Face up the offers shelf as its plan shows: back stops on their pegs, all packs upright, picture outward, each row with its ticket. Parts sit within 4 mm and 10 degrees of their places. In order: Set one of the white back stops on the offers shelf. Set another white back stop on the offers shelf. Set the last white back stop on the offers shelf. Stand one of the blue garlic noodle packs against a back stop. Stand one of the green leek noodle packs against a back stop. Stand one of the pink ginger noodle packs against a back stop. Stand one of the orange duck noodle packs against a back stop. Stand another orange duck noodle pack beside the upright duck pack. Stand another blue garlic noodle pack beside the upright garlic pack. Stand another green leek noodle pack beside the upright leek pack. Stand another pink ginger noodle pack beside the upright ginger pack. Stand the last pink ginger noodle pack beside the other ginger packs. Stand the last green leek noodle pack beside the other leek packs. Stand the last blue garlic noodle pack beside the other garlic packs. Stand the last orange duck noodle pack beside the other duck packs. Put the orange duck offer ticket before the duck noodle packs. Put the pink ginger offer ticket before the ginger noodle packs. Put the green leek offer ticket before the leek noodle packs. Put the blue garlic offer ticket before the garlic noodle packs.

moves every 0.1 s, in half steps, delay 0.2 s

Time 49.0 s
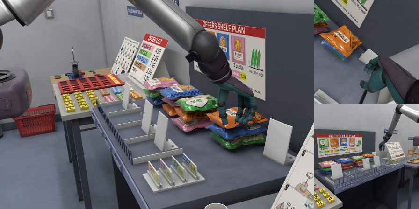C517 R552596503493600497589508545030t515524625i521569626m504569625r487570621l472572609e468487502

R605502542502500490500
R585506536503500492500
R560510525
R540510515502502495500
R520508506
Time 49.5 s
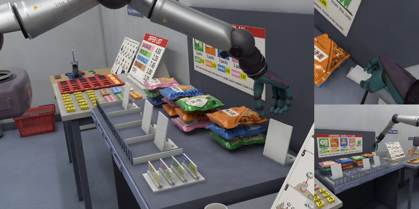C517 R577596513498600499589502545030t515524625i521569626m504569625r487570621l472572609e474508503

hold
hold
hold
hold
hold
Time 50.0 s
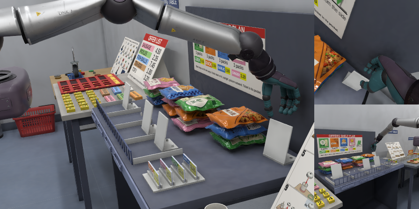C517 R581597515500600500590500544030t515524625i521569626m504569625r487570621l472572609e475512502

hold
R496498500
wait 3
R495522503502498499500
R493546503
R493562503
R496562502
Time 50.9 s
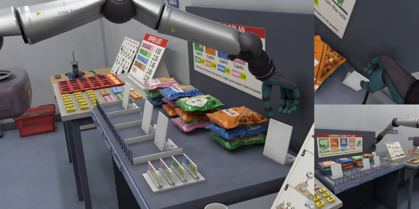C517 R581599515500600500589499545030t515524625i521569626m504569625r487570621l472572609e476514502

R496552500
R497538497
R497522497
hold
hold
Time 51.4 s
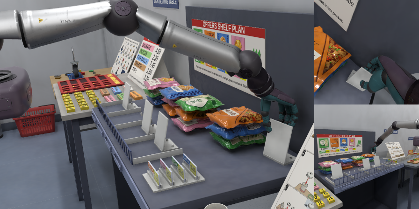C517 R580611516500600501589499545030t515524625i521569626m504569625r487570621l472572609e477521501

hold
hold
Rt500507500i500494500m500496501r500495500l500495500
Rm500496501
Rt500507500i500493500m500495500r500495500l500495500
Rt500506499i500493499m500494499r500495500l501494500
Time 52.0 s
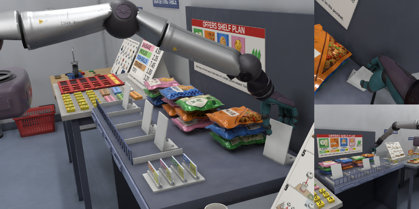C517 R580612516501600501589499545022t515529625i521565626m504566626r487567622l472568609e477522501

Rt500505500i500493500m500494500r500495500l500494500
Rt500504500i500494500m500495500r500495500l500495500
Rt500503500i500495500m500495500r500495500l500495500
Rt500505500i500493500m500494500r500495500l500494500
Rm500495500r500495500l500494500
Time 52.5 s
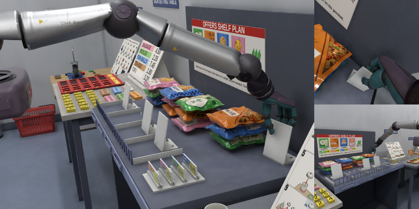C517 R580612516501600501589499545007t515535625i521556626m504558626r487559622l472561609e477522501

Ri500498499m500494500r501495500l500494500
R495488498t500505498i499494498m500499499r501491500l501493500
R489470496t501513495i499493497m500499498
R481450493t502520492i499491496m500498497l501498499e491446519
R474438492t502522492r500497499l500498499e487428519
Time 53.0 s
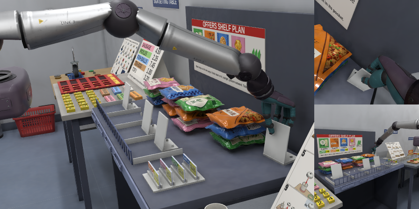C517 R580610515500600500589499545002t515535625i521551626m504553625r488550622l472551610e476520501

R472440491t502521492r500497498
R477452493t502519493i499493497m500499500l500500501
R484468494500498500500
Rl500499500
R495492498
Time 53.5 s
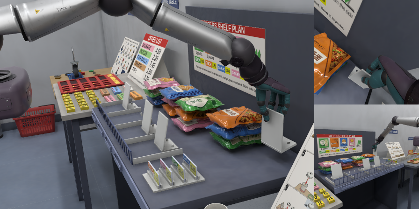C517 R575600514501600501589499545000t515536625i520551626m504552624r487549622l472550610e474506504

hold
hold
hold
R493466503
R484434512
R469408532498502501500
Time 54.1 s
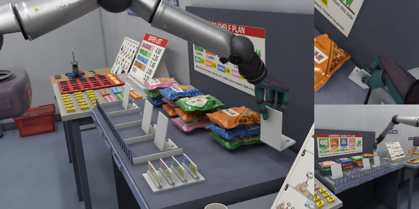C517 R575598514501600501589499546000t515536625i520551626m504551624r487549622l472549609e474505504

R449406552
R436420571497502503500
R426436583e437432569
R418454591497502503500
R414464595497502503500
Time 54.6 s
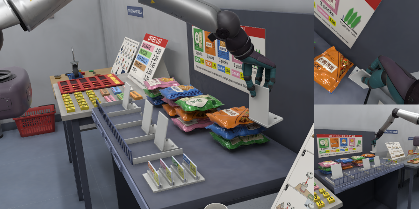C517 R565581525500600500589500545000t515536625i520551626m504551624r487549622l472549609e464488513

R411476598498502505500
R410482597498502505500
R410490597498502505500e428482568
R410496597497502503500t501520493i500494498
R411500598497502503500
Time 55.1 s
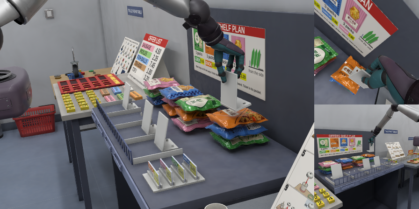C517 R547576546497600498590504543000t515536625i520551626m504551624r487549622l472549609e449478527

R411504598497502503500
R413508598497502503500
R413510598497502503500
R412514596498502505500e424524564
R411516594498500505500
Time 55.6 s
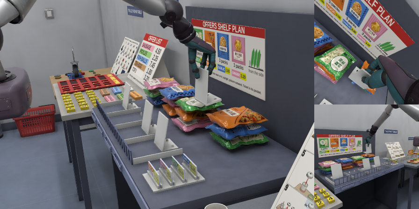C517 R528577567494600496591507541000t515537625i521552626m504552624r487549622l472549609e433478541

R411520594498502505500
R414520595497502503500
R412524596497502503500
R412524596497502503500
R412528596497502503500e429554546
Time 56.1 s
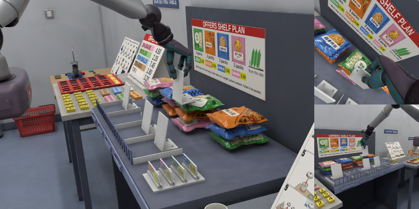C517 R510582588491599495591510540000t515537625i521552626m504552624r487549622l472549609e417484552

R414530595497502503500e432560543
R414532595e436564538
R414534595499502503500i500492497m500498499e442564531
R415536592499502503500e446566527
R417536591498502505500e455566521
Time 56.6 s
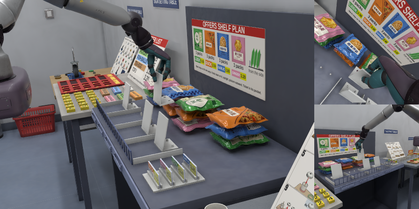C517 R491589609488599493591513539000t515537625i521552626m504552624r487549622l472549609e403496561

R418542589
R421546583
R430548572499502503500t500519493i499494498
R443544557
R459538539
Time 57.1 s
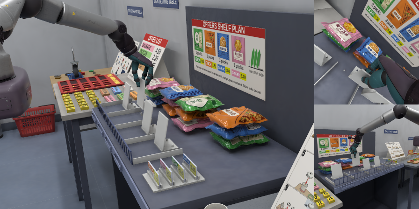C517 R475598628486599492591516537000t515536625i521551626m504551624r487549622l472549609e395510565

R475532522501500502500
R486518509
Rt500520492
hold
R498498496
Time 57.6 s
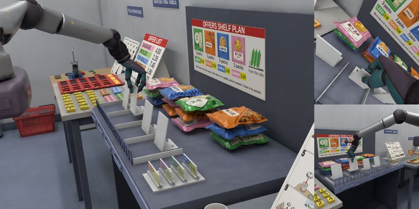C517 R469605633485598492591517537000t515537625i521552626m504551624r487549622l472549609e395516565

hold
hold
hold
hold
R501496497
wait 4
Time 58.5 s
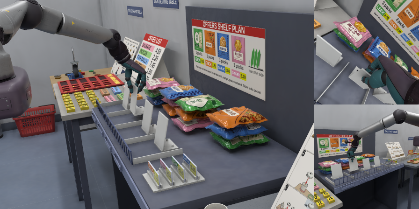C517 R469605633485598492591517537000t515537624i521552626m504552624r487549622l472549609e395516565

R505510496499496503500
R510522498499492507500
R510528498
R505528497
R498524496501498502500t500518493i499492497r501497499
R498522496
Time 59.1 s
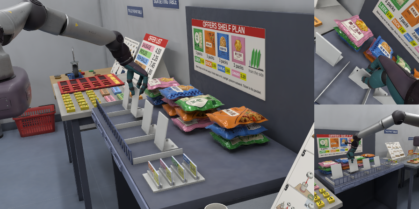C517 R471608633482598490589520540000t515537624i521552626m504552624r487549622l472549609e399518565

hold
hold
R498500496
hold
hold
